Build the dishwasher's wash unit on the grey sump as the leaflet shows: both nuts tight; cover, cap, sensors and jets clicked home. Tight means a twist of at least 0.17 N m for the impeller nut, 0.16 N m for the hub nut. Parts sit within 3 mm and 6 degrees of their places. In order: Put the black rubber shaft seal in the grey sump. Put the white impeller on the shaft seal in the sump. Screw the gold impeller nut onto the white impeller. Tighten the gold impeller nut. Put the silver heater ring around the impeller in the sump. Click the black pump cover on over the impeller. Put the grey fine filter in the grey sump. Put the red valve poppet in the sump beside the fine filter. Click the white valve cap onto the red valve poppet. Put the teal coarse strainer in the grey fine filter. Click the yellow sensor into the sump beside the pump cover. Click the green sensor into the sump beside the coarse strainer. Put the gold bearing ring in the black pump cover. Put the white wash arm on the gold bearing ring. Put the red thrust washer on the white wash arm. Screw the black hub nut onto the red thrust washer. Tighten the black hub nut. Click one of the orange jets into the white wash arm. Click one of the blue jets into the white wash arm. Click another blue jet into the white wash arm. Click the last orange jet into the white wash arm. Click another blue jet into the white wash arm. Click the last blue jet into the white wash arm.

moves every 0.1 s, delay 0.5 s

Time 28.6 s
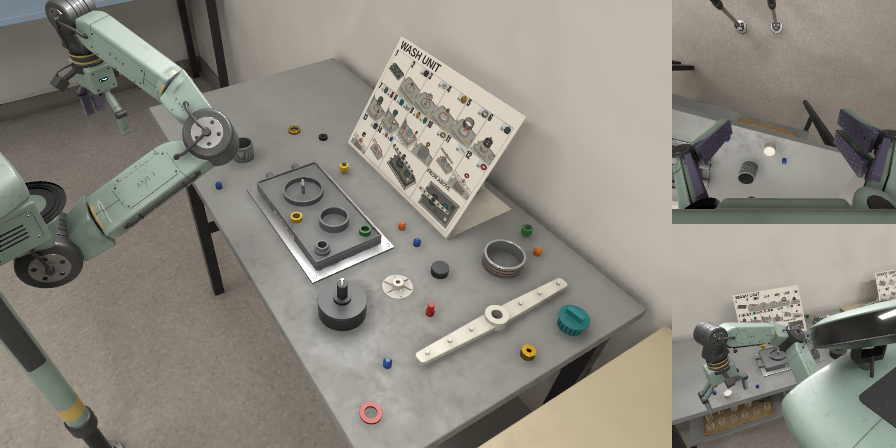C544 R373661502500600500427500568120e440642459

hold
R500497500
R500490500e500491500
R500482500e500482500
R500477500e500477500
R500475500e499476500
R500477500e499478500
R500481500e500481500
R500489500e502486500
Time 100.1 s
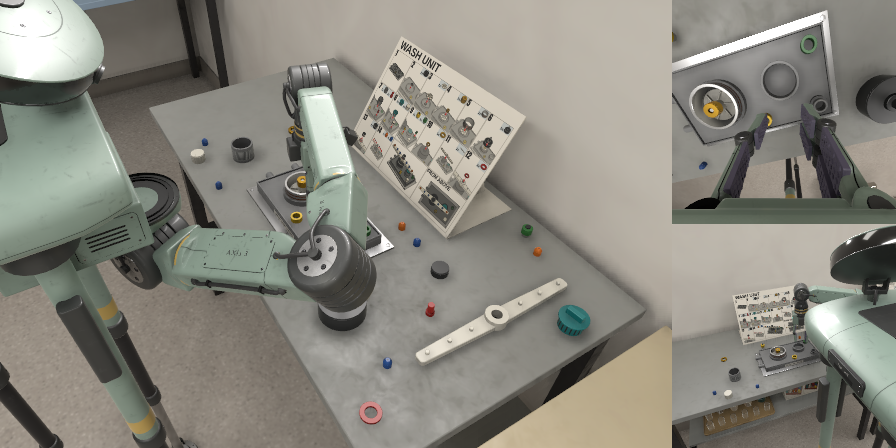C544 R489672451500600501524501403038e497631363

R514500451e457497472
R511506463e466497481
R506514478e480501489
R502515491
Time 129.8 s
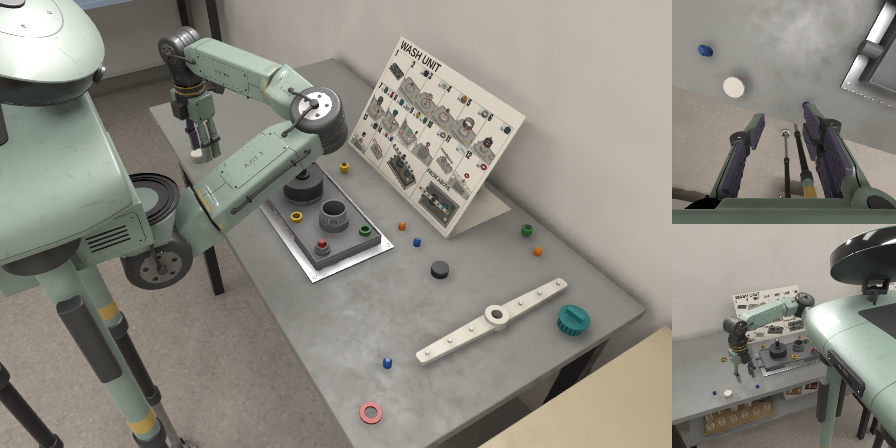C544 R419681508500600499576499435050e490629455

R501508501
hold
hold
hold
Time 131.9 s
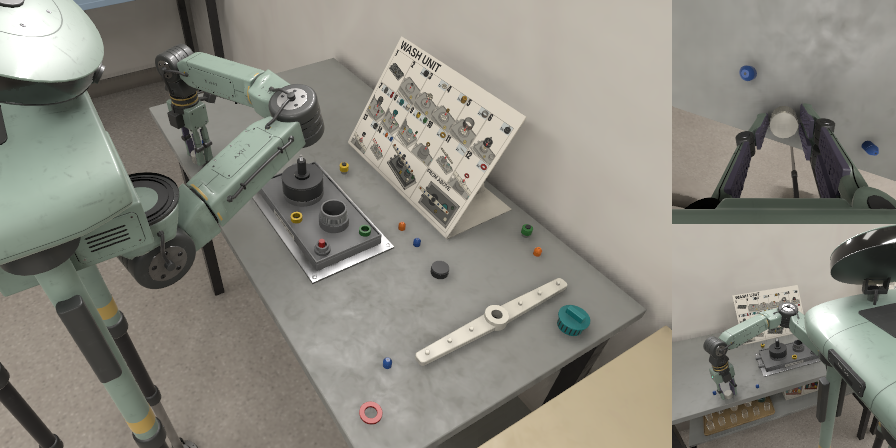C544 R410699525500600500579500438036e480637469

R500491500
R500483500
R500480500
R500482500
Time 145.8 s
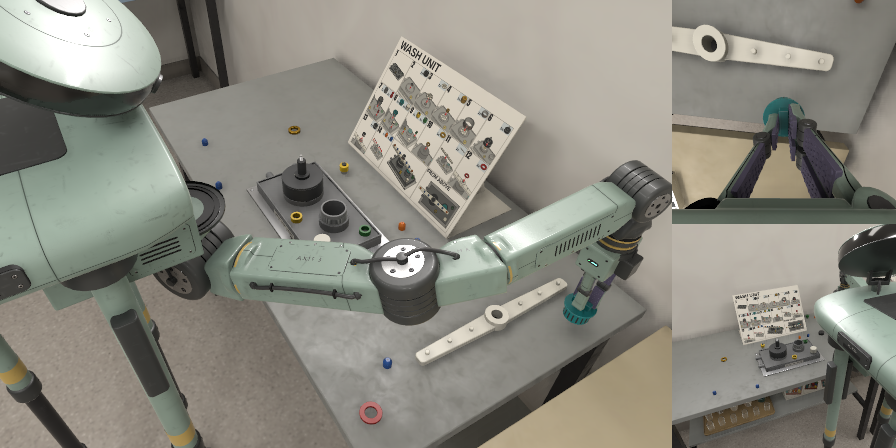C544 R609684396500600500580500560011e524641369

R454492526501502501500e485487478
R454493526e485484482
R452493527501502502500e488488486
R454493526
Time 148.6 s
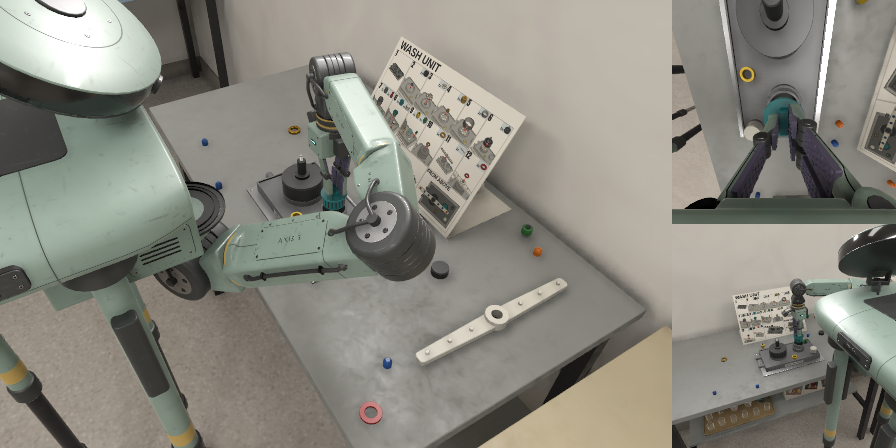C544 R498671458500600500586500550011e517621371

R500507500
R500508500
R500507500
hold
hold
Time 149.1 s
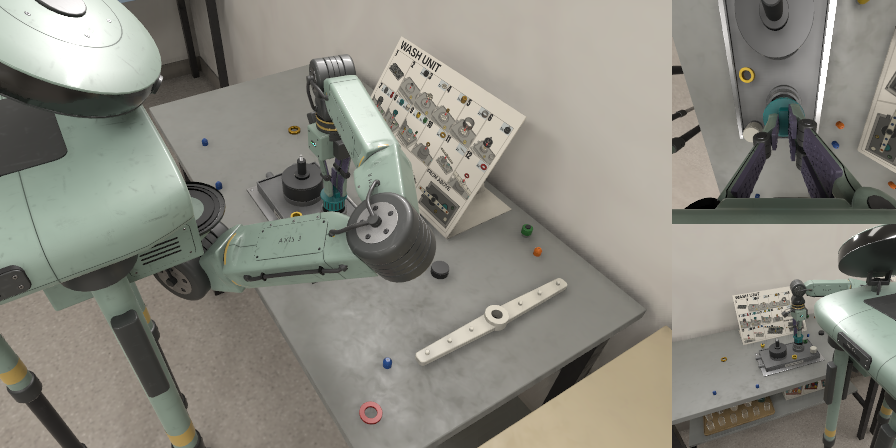C544 R498672459500600500586500551011e518621371

hold
R500506500
R500511500
R500513500
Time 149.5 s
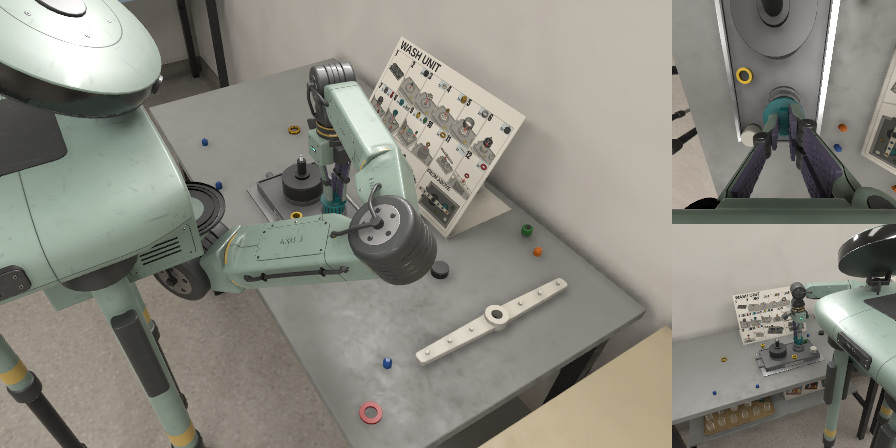C544 R498675459500600500586500550011e518622371

R500511500
R500506500
hold
hold
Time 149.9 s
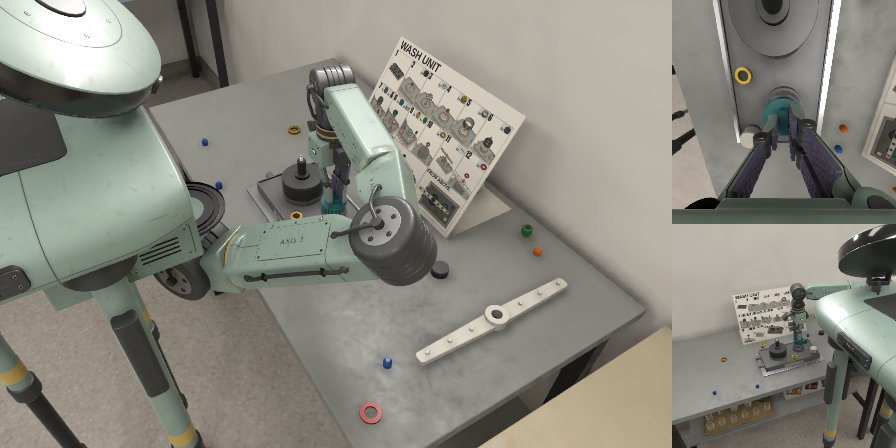C544 R498677459500600500586500551011e518622371

R500500500500500500515
R500500500500500500509
hold
hold
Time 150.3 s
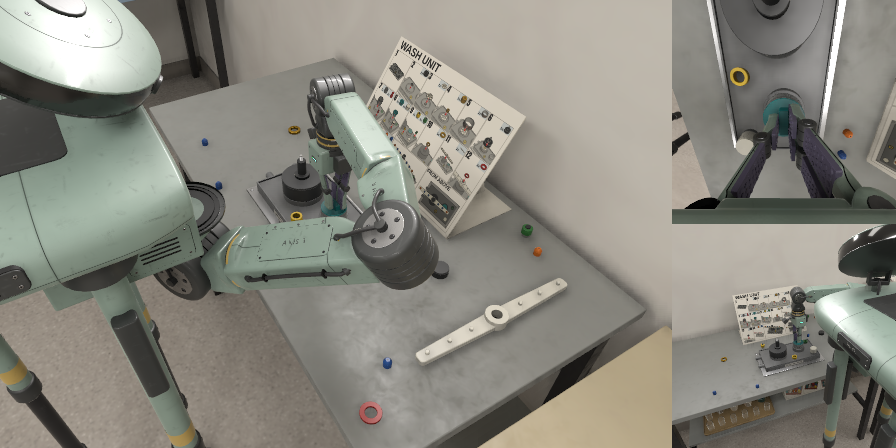C544 R498680459500600500586500551011e519624371

R500498500
R500490502e504505503
R501481507500500500519e508509510
R503480520e508502524
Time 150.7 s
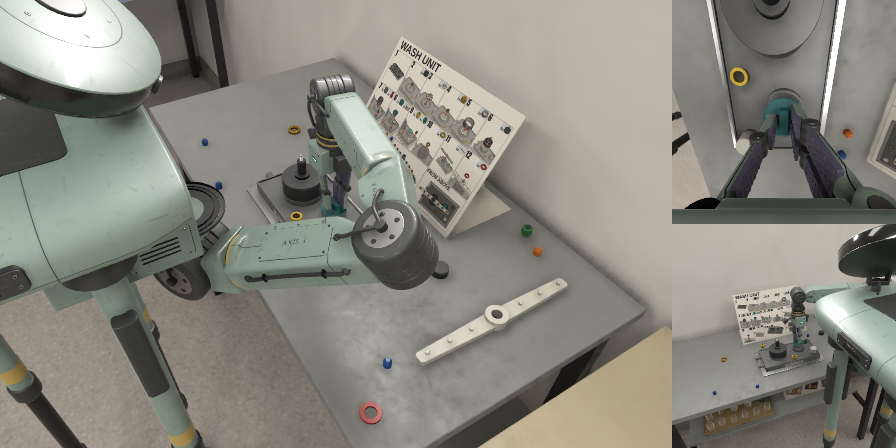C544 R498680459500600500586500551020e519624371

R504486534500500500500
R504497546
R505506551
R506509553
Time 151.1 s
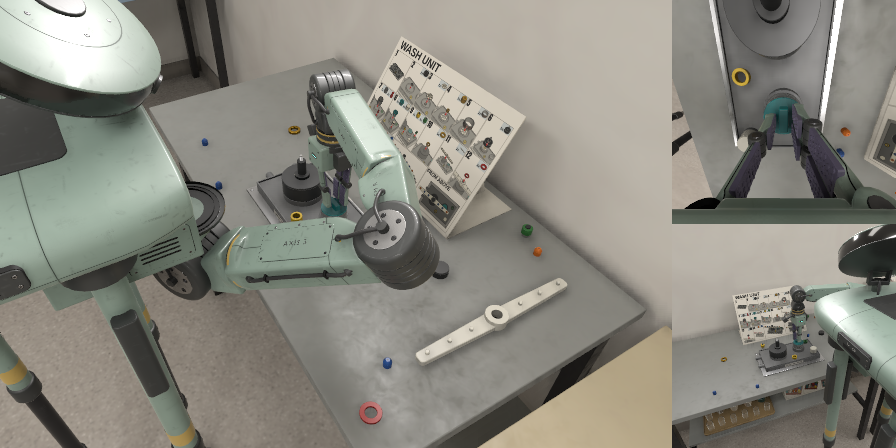C544 R498677459500600500586500551020e520625371

R506510553
R506510553
R505512552
R505521547
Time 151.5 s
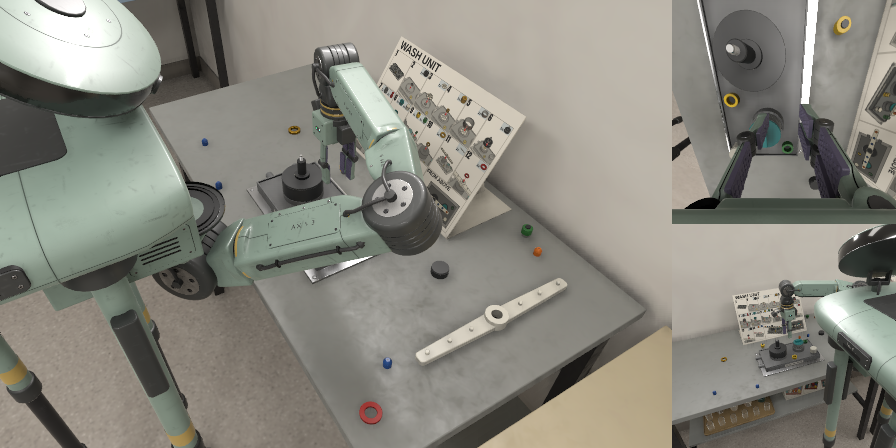C544 R500673475500600500586501550039e523624386

R504529538
R503529522
R501525510
R501514502
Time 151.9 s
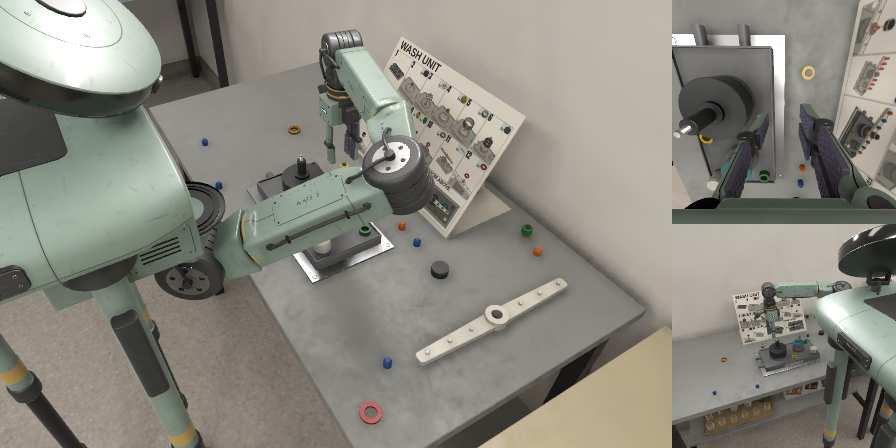C544 R502678501499600499586501550039e523625414

hold
hold
hold
hold
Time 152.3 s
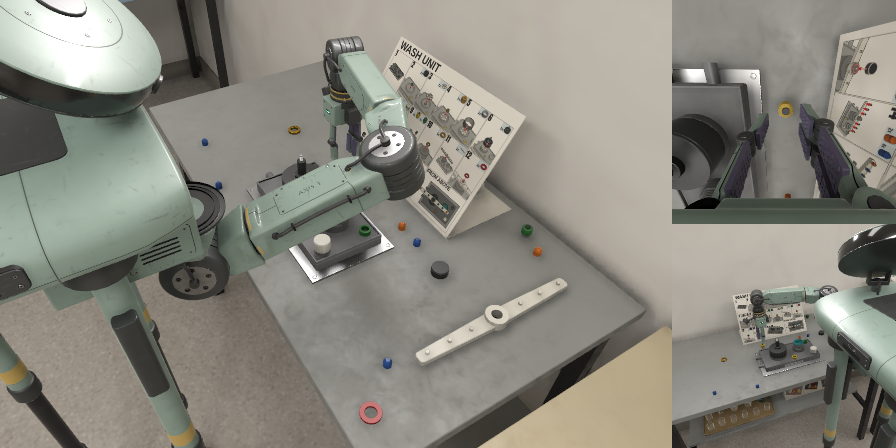C544 R504689512500600499586501550039e522630423

hold
hold
R501500500
hold
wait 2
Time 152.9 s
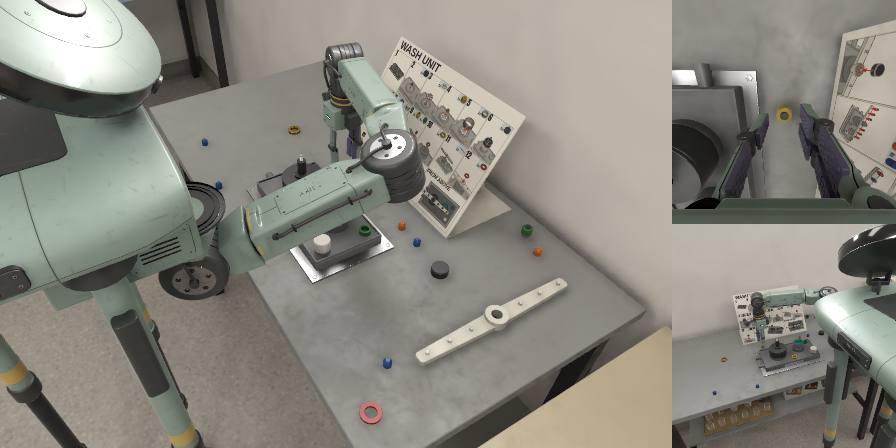C544 R504691512500600500586500551039e523632423

R500506500
R500513500
R500515500
R500513500
R499508500
R499504500
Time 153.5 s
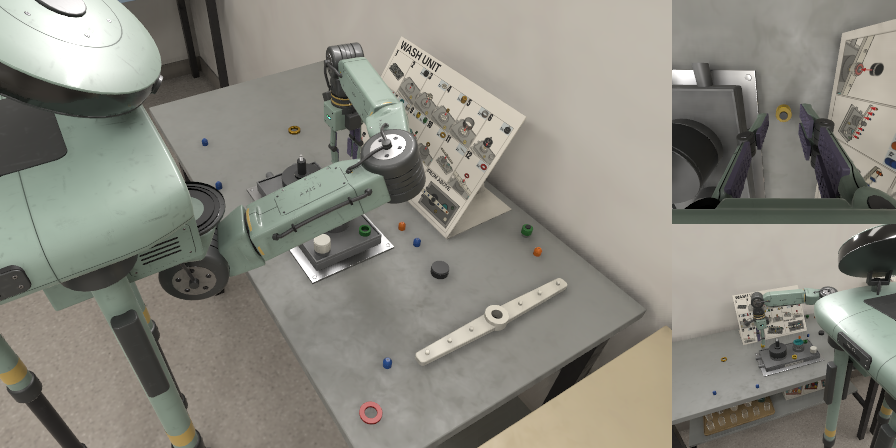C544 R504691512500600500586500550039e523632423

R500502500
hold
R500500500500500500475
hold
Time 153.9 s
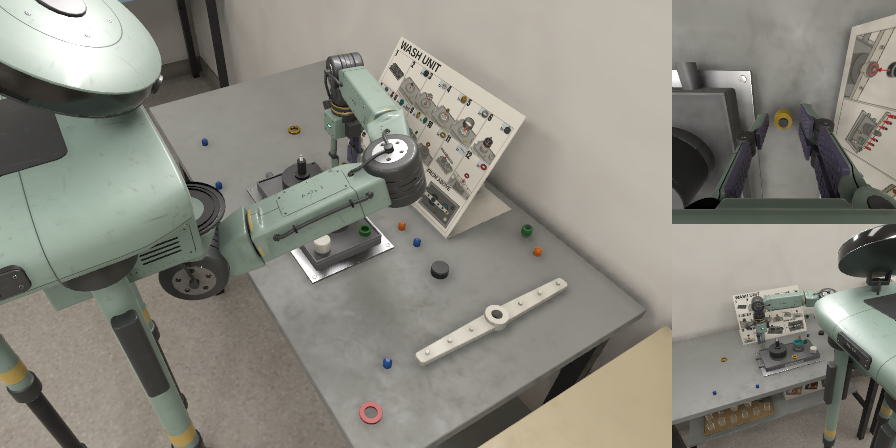C544 R504697512500600500586500550039e524634424

hold
hold
hold
hold
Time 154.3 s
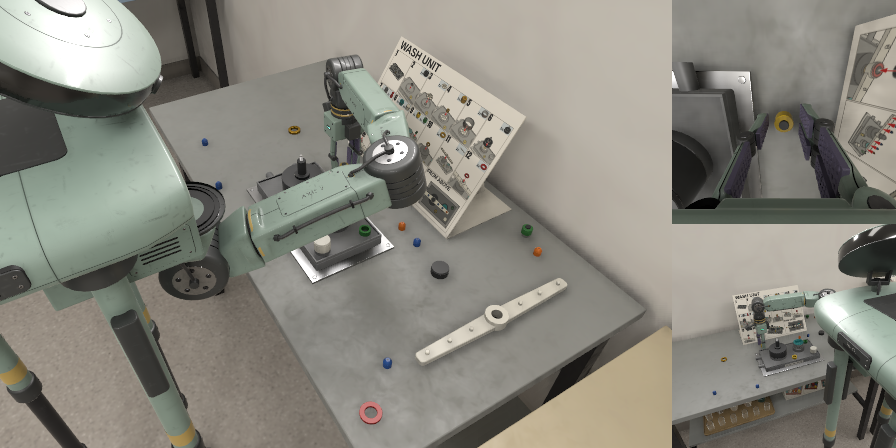C544 R504698512500600500586500550039e524635424

hold
R500500500500500500492
R500495500
R500487500
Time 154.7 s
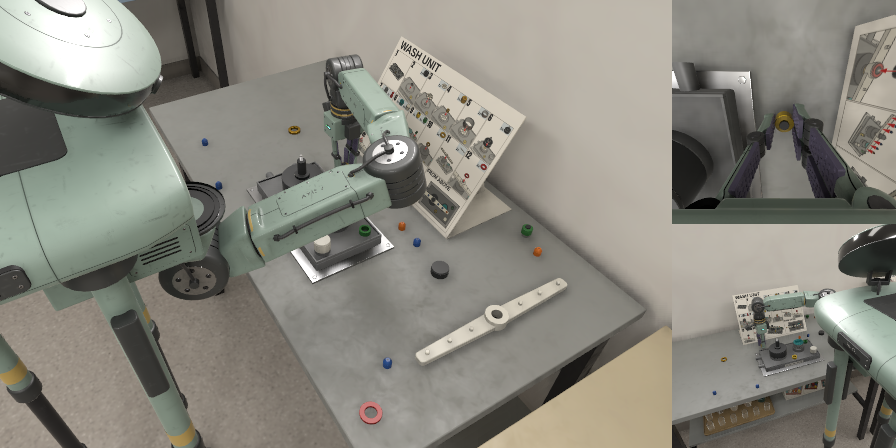C544 R504697512500600500586500550022e524635424

R500481500
R500480500
R500485500
R500493500
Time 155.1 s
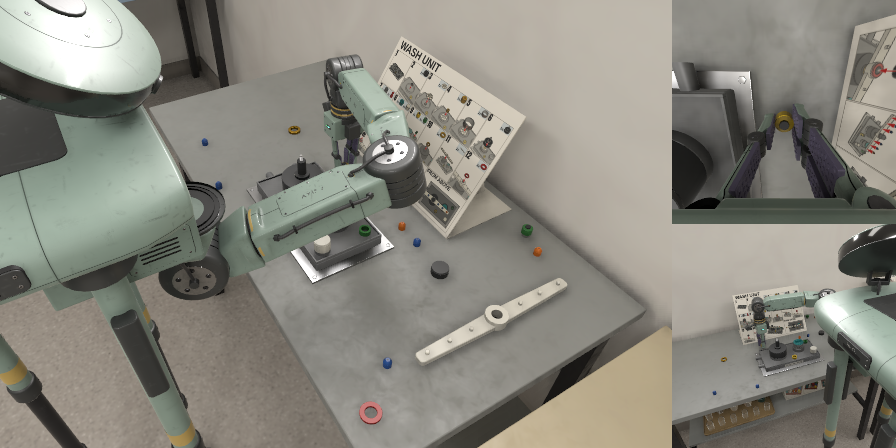C544 R504697512500600500586500550021e524635424

hold
hold
hold
hold
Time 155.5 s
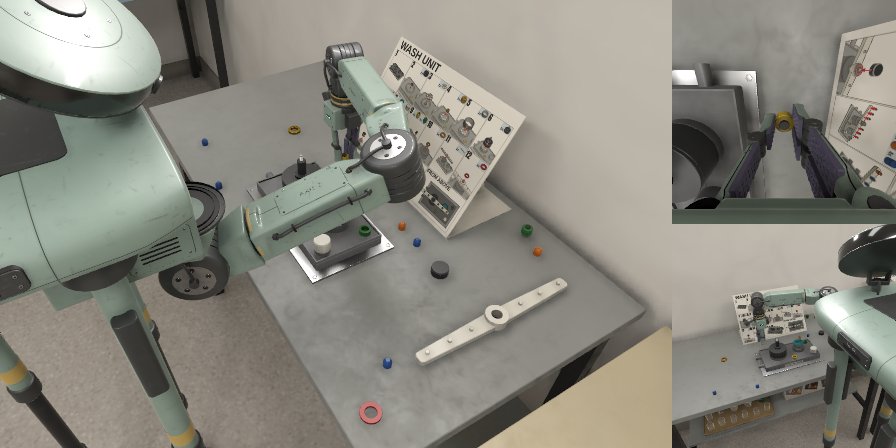C544 R504690512500600500586500551021e523632423

R500488500
R500475498
R498462491
R496457482
R494467472
R492481466
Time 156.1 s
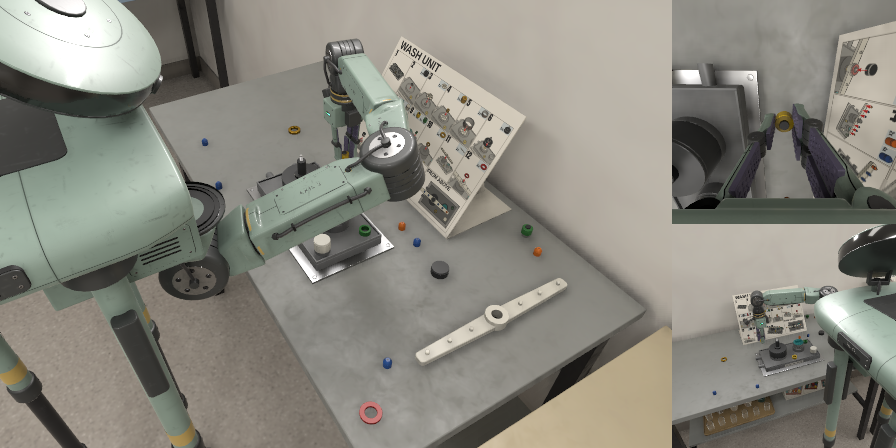C544 R504689512500600500586500550021e523631423

R493492470
R494498475
R490501470
R484501460
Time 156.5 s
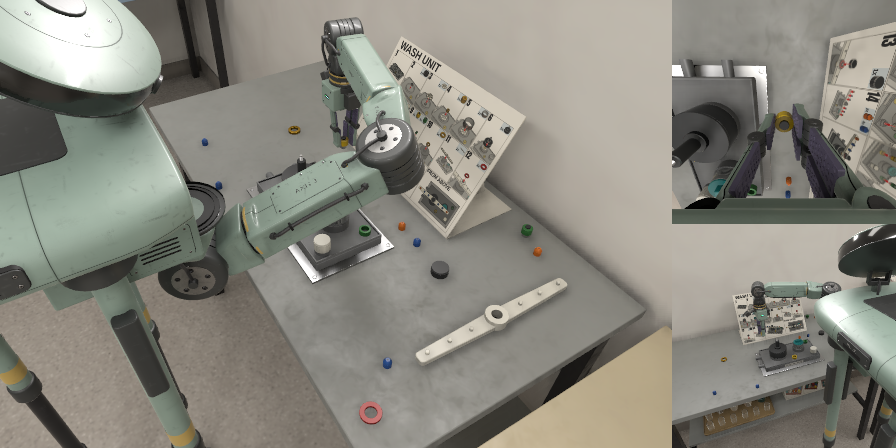C544 R503674508500600501586500550021e521624420

R478500455
R475500456
R479500468e503508480
R483501478e507517492
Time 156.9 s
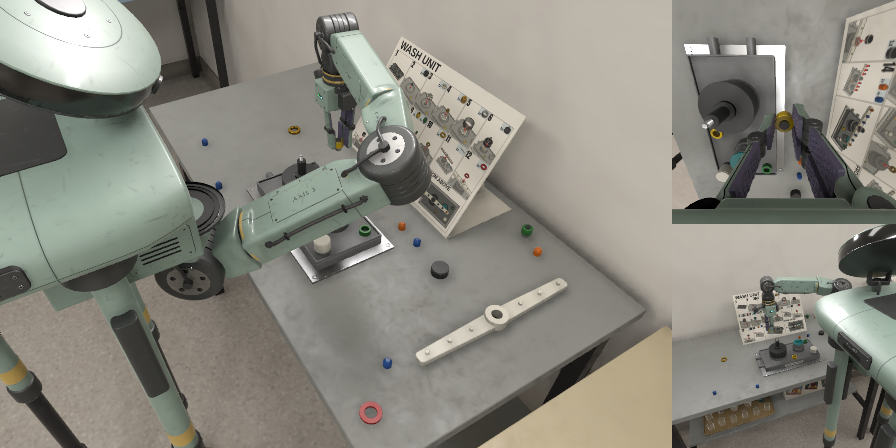C544 R500669495500600501586499550021e522621408

R482505479e505513493
R478509476e502507488
R478521476
R481533480
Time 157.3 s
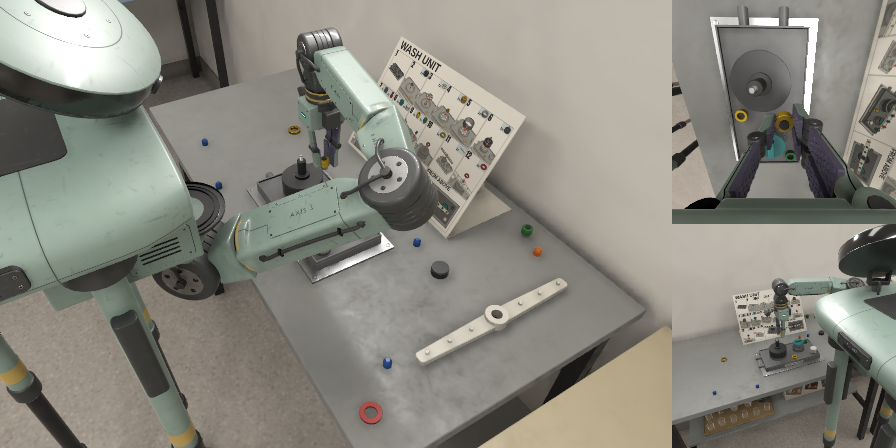C544 R491669477501600501586499550021e521620392

R489533489
R496525496
R499515499
R500506500
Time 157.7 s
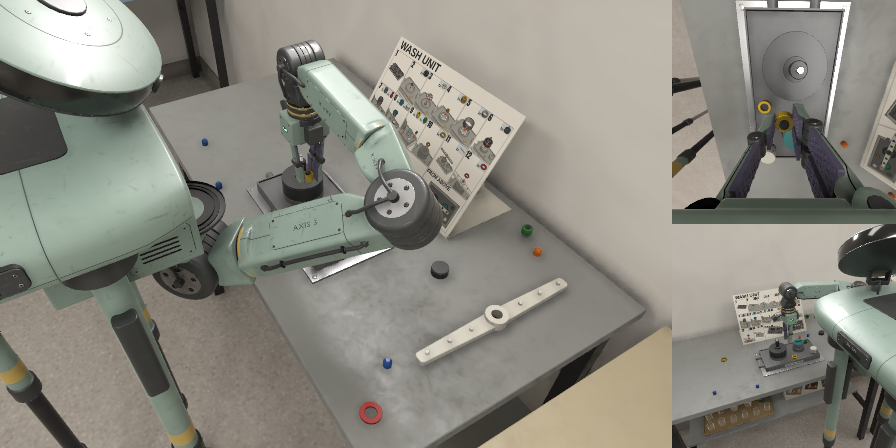C544 R481672465501600501586499550021e524625386

hold
hold
R500502500499500501500
R500504500
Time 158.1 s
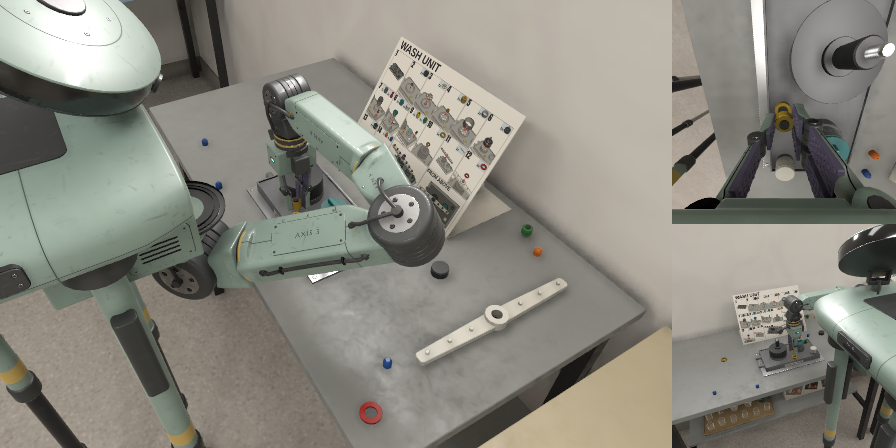C544 R477684461500600500586500550021e525629384

R501504500499500501500
R500503500
R500503500
R500504500
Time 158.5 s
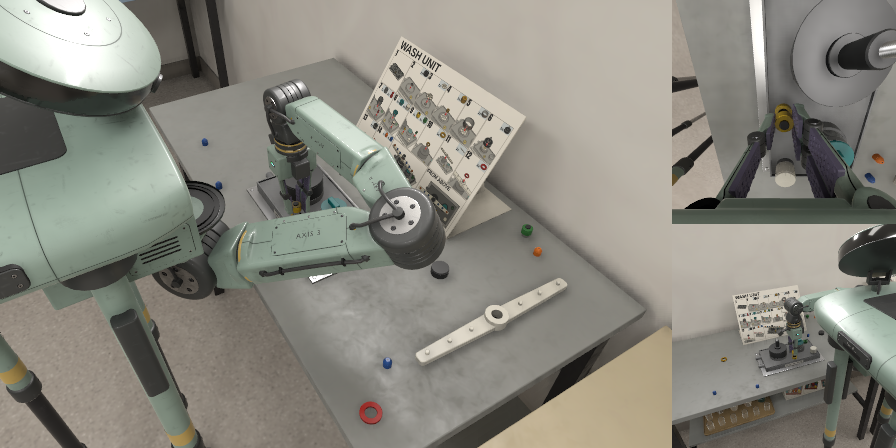C544 R477685461500600500586500550021e525630384

R500503500
hold
hold
hold
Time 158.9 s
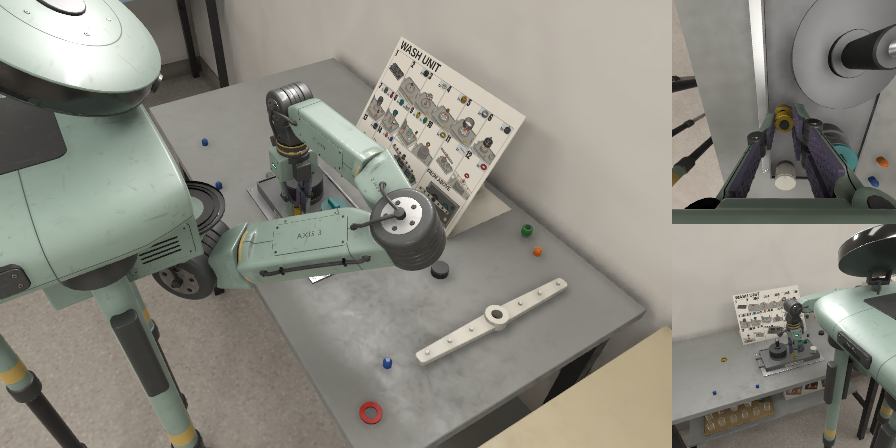C544 R477687461499600499586502550021e525631385

R500502500
R500505500501500499500
R501506500
R501504500501501499500
R501504500
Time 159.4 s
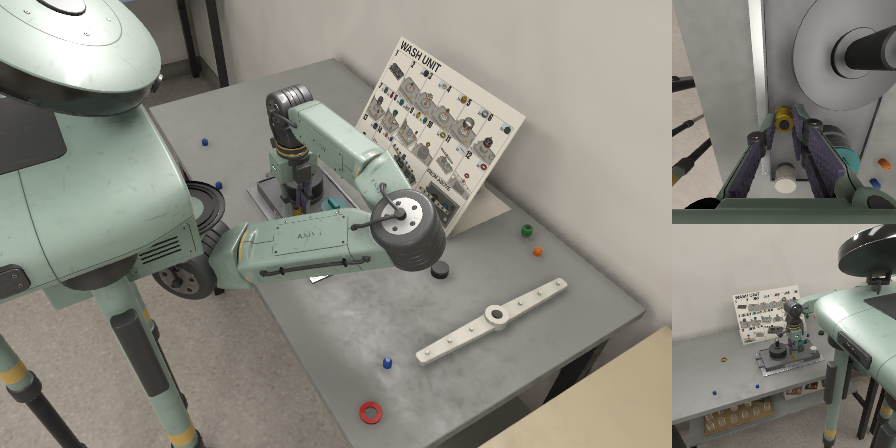C544 R477688461499600499586502550021e525631385

R501503500500500500500
hold
hold
R501501500
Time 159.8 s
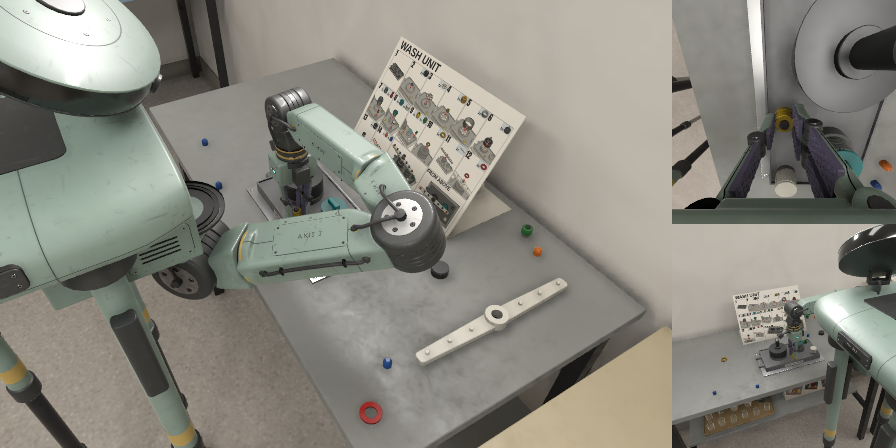C544 R477689461500600500586500550021e525632385

R501499500
R501498500
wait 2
R501498500500500500515
R501498500500500500510
hold
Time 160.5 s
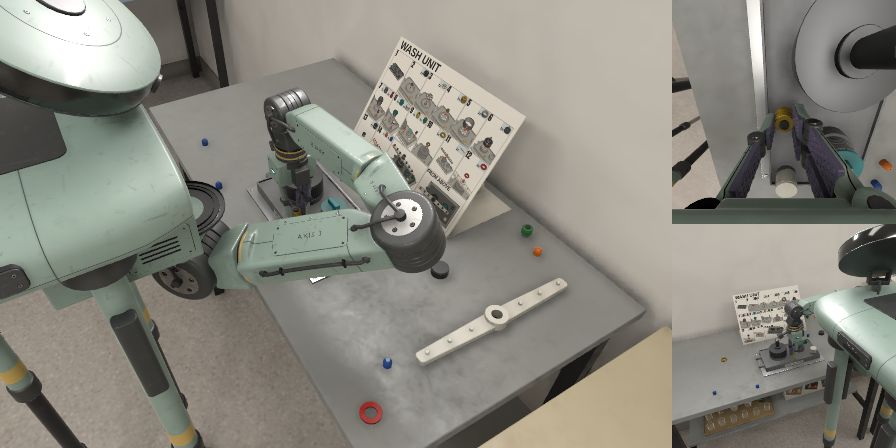C544 R477689461500600500586500550021e525631384

hold
R500494500500499500500
R500484500500497500500
R503471499500494500500
R508459497500490500500
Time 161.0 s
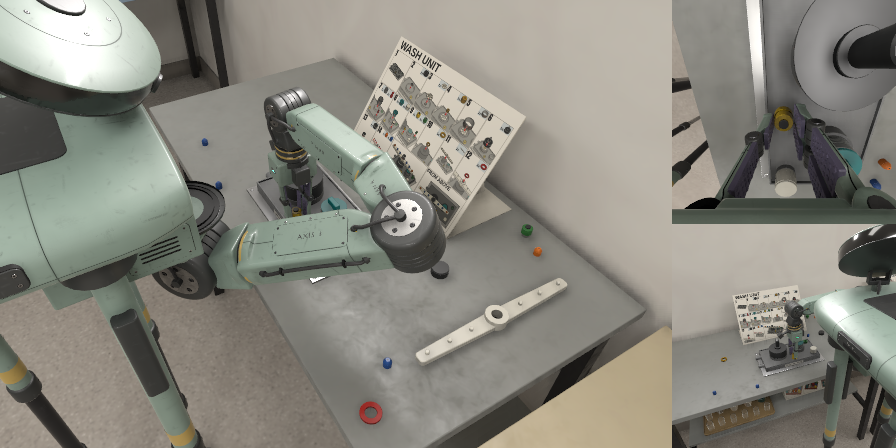C544 R477689461500600500586500550028e525631384

R519459492500489500508
R534469485499488500500
R544483480499488500500e492505465
R549493478499488500500e486499458
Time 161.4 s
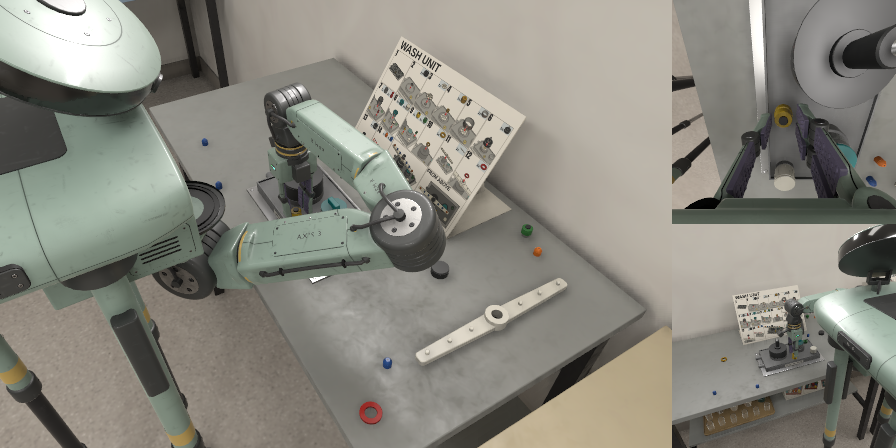C544 R477686461500600500585500552031e525630384

R549498478499489499500e485498461
R550500478500489499500e483496464
R550501479500488499500e487501472
R552501480499488499500e488498479
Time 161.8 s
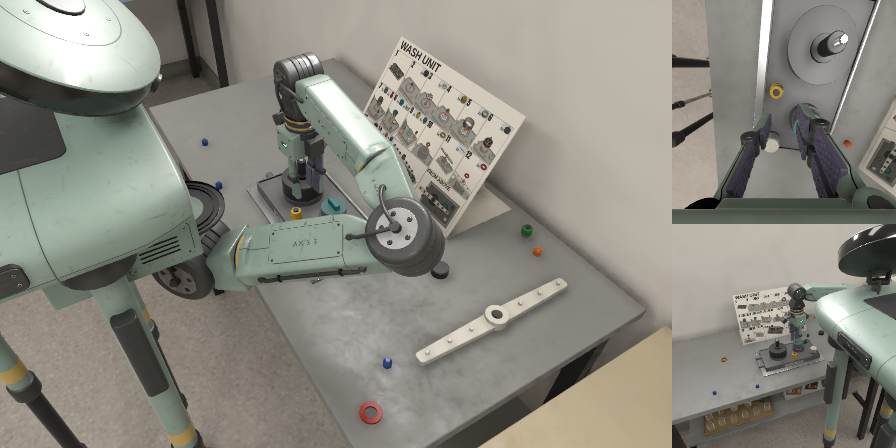C544 R486670457500600501576500565035e524630378

R553501484499489499500e493499488
R553500488500489499500e496498494
R554500492500488499500e498494501
R555500496500488499500e504498508
